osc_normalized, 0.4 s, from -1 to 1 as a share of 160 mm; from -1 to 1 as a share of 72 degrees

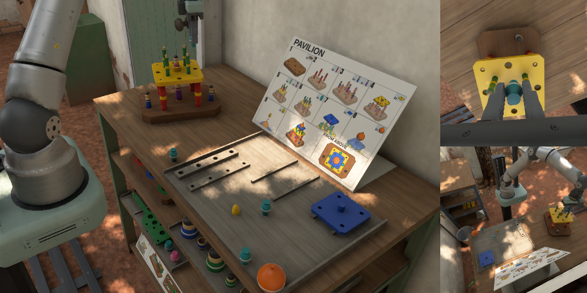R 584 269 1112, -1 0 -100, -37 -93 1, 23. Base. Camera -2 -743 1533, 46 67 -59, 83 -56 0

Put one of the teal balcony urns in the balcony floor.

[0.038, 0.044, -0.359, 0.000, 0.000, 0.000, 0.65, 0.000, 0.000, 0.000]
